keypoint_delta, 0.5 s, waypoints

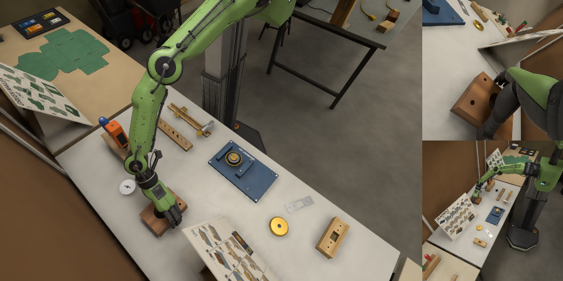R -156 767 209, -13 98 -16, 76 0 -65, 96, tips 15 -18 120, 21 112 121, 4 112 122, -12 112 119. Base. Camera 806, 0 84 54, 100 -1 0

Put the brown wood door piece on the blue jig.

R500514500t501500500i500500500m500499501r500500500 B499500500
